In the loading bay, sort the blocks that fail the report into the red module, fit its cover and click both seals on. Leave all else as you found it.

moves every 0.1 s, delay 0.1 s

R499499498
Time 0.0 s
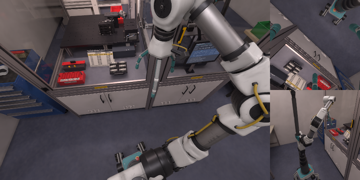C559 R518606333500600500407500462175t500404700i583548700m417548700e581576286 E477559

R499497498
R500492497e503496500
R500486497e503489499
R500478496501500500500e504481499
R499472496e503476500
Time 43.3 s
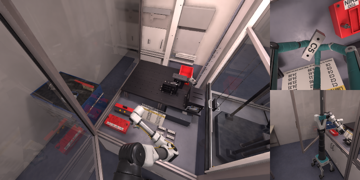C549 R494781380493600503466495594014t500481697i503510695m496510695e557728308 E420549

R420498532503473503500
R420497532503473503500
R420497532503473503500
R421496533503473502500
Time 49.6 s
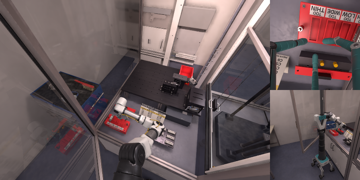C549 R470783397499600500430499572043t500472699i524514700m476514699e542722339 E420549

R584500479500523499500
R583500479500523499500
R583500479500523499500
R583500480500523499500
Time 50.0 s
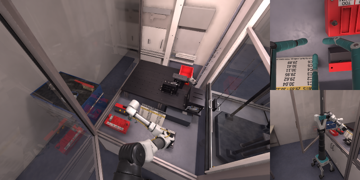C549 R497784391499600500451499587043t500472699i524514700m476514699e556723320 E420549

R583500480499523499500
R583500479499523499500
R583500479500523499500
R583500479500523499500
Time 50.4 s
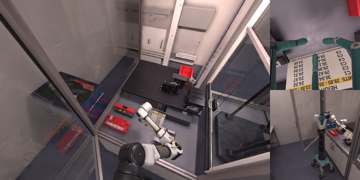C549 R524784385499600500475500597043t500472699i524514700m476514699e564722302 E420549

R584500479500523499500
R583500479500523499500
R583500479500523499500
R582500480500523499500
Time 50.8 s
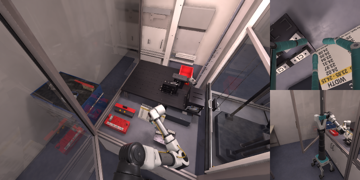C549 R552784379499600500501500600043t500472699i524514700m476514699e569719287 E420549

R582500480500522499500
R578503481500521499500e501498489
R572507482500520499500e495506495
R552513486500515499500e493510500
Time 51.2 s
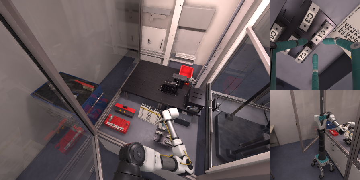C549 R579785372500600500526500596043t500472699i524514700m476514699e571715280 E420549

R532517490500510499500e494509503
R514514495
hold
hold
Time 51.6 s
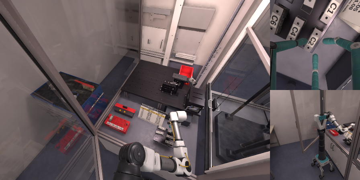C549 R593790369499600500540500592043t500472699i524514700m476514699e569718279 E420549

R499499499
hold
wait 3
R497499500
hold
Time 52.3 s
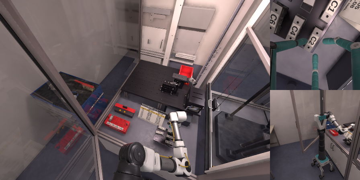C549 R593791369500600500540500592043t500472699i524514700m476514699e569718279 E420549

hold
hold
hold
R498503499
R498509499
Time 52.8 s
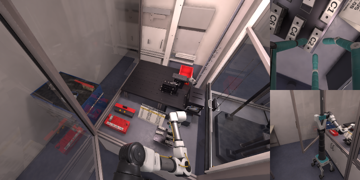C549 R593791369500600500540500592043t500472699i524514700m476514699e569718279 E420549

R499516499
R499520499
R499520499
R499517499
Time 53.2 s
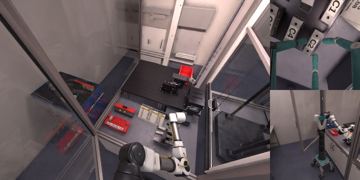C549 R592796369500600500540500592043t500472699i524514700m476514699e568720279 E420549

R499511499
hold
hold
hold
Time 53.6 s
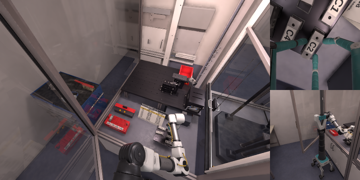C549 R593800369500600500540500592043t500472699i524514700m476514699e566721280 E420549

hold
Rt500505500i495497500m504497500
Rt500511500i490494500m509494500
Rt500507500i495496500m505496500
R499498499t500505498i494496497m506496497
hold
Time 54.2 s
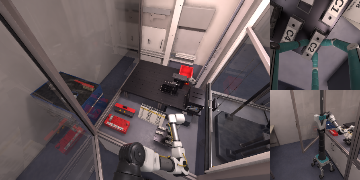C549 R593800369500600500540500592029t500478700i517511700m483510700e566721280 E420549

Rt500510497i491494497m509494497
Rt500511498i491494498m509494498
Rt500511498i491493498m509493498
Rt500512497i492492497m508493497
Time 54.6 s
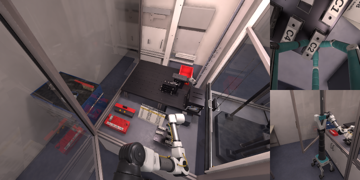C549 R593800369500600500540500592021t500479699i511510698m488510698e566721280 E420549

Rt500513496i491492496m509492496
Rt500514496i491491496m510491496
Rt500515495i490490495m510490495
R499497500t500516495i490489495m510490495
R499489500t500517495i489489495m510489495
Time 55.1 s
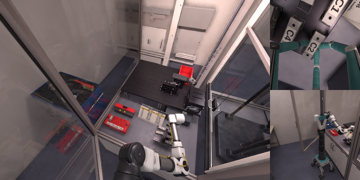C549 R593800369500600500540500592017t500479699i508509697m492509697e566721280 E420549

R498478500t500519494i489488494m511488494
R495460500500498500500t500520494i489487494m511487494
R488447501500496500500t500521493i489486493m512486493
R469447505501491500500t500522493i488485493m513485493
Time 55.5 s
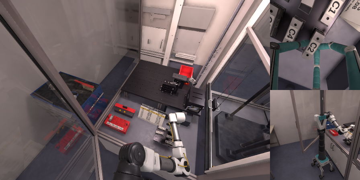C549 R592793369500600500539500592015t500480699i505509697m494509697e567720279 E420549

R448459510501485501500t500523492i487484492m513484492
R430475514501480502500t500524491i486483491m514483491
R420487516501477502500t500525491i485482490m515482490
R416495517502476502500t500526491i484481490m516481490e490513520
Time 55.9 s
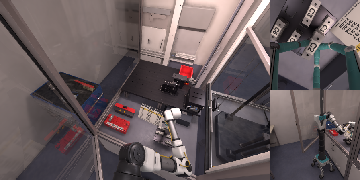C549 R576781373499600501523499597015t500480698i505509697m495509697e569717279 E420549

R415497517502476502500t500527490i483480489m517480489e489515525
R414498518502475503500t500528489i482479488m518479488
R415498517502475503500t500529489i482478487m519478487
R415498517502475503500t500530489i481477487m520477487
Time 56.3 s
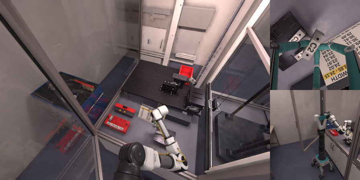C549 R545781379496600503492497600014t500480698i505509696m495509696e566722287 E420549

R415497517502476502500t500531489i480476486m521476486
R415497517502476502500t500532488i479475485m522475485
R415497518502476502500t500533487i478474484m522475484
R415498518502475502500t500534487i477474484m523474484
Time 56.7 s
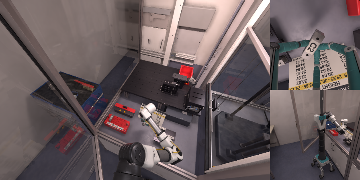C549 R518781385494600504465494594014t500480698i504509696m495509696e562725301 E420549

R414498518502475503500t500535486i476473483m524473483
R415498517502475503500t500536485i475472482m525473482
R415497517502475503500
R415497517502475502500
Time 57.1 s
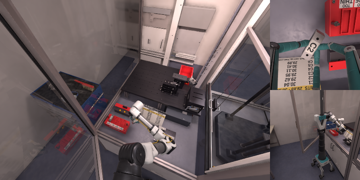C549 R493781391490599503444492582013t500480698i504509696m495509696e556727313 E420549

R415497518502476502500
R415497518502476502500i477472482m524472482
R416498518502476502500
R419501517502476502500
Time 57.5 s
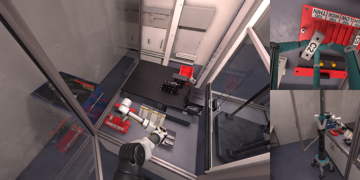C549 R466781397488599502423489563013t500480698i504509696m496508696e544726332 E420549

R425506515502478502500
R442517511502483502500
R461527507502488502500t500537485i477471483
R480532503
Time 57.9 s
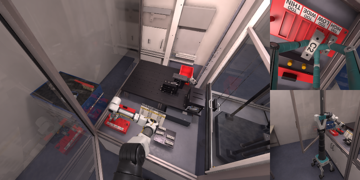C549 R442787402486599500410488542013t500480698i504508696m496508696e527723348 E420549

R492528501
R498518499i479471483m522472483
hold
R501501498t500536485i480471484m521472484
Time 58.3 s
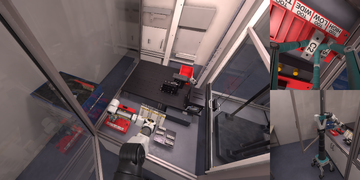C549 R439794402485599500409486540013t500480698i504508696m496508696e525724348 E420549

hold
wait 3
Rt500538485i480470484m521471484
R502497498
R503497498
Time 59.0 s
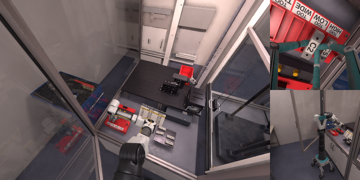C549 R439795402485599501409486540013t500479698i504508696m496508696e525724348 E420549

Rt500537484i481470484m520471484
hold
Ri482470485m519471485
Rt500540483i479469483m521470483
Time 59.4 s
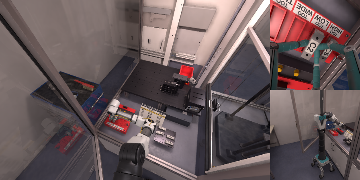C549 R440795402485599501409486540013t500479698i504507696m496507696e526724348 E420549

Rt500541483i478469482m522469482
R501498498
R501499498
R501500498
R501501498
Ri479468482m521469482
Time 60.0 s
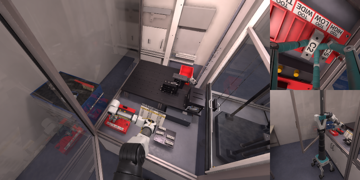C549 R440795402485599501409486540013t500479698i504507696m496507696e526724347 E420549

R501500498500500501500
R502500499i480468483m520469483
R503500499
R504499499
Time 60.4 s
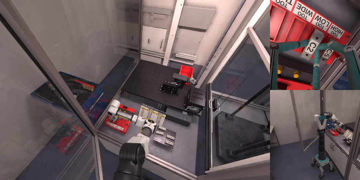C549 R440796402484599501410485540013t500479698i504507696m496507696e526725347 E420549

R503499500
R501500500500500498500i481468483m519468483
R499502501499500494500
R497504500499500490500
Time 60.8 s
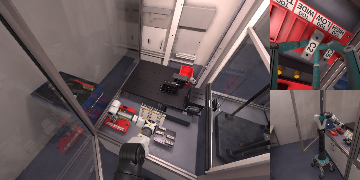C549 R440797402484599501410485540013t500479698i504507696m496507696e526725347 E420549

R494505499500500487500
R494504498501500487500
Rt500541482m518467483
hold
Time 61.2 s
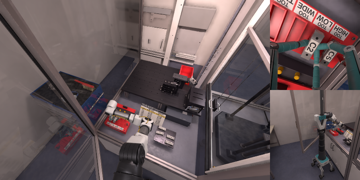C549 R440800402497600500408497540012t500479698i504507696m496507696e520723351 E420549

hold
hold
Rt500535486i481476486m519475486
Rt500514496i493490496m507490496
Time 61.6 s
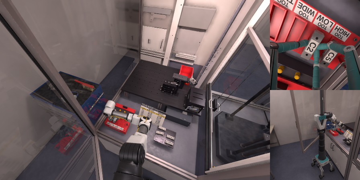C549 R439800402500600500408500540012t500479698i504507696m496507696e518723353 E420549

Rt500499500i501500500m499500500
R501495498t500499500i501500500m499500500
R501487498t500499500i502500500m499500500
R502476498t500499500i502500500m498500500
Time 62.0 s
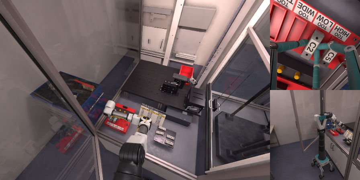C549 R439800402500600501408500540018t500475699i506509697m494509697e518722353 E420549

R505461498500501500500t500497500i506502500m494502500
R512451496500504500500t500493500i514506501m485506501
R532455490500510500500t500495500i514505502m486505502
R554467483500517499500t500499501i510503502m490503502e543499480
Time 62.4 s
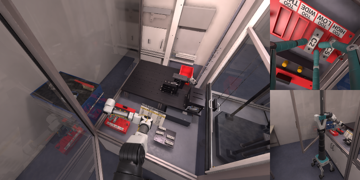C549 R441788402500600501409500542035t500470699i517513698m483513698e522720353 E420549

R571483477499523499500t500502500e557501468
R580492475500526500500t500503501i502500501m498500501e565495463
R582498474499528500500t500502500e566492458
R583499475500528499500m499500500
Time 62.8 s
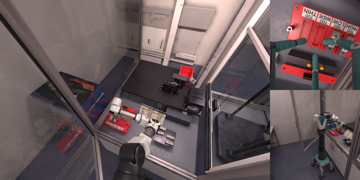C549 R459782396500600501420500560043t500471699i523514699m477514699e536721345 E420549

R583499475500528499500
R583500475500528499500
R583500474500527499500
R583501474499527499500
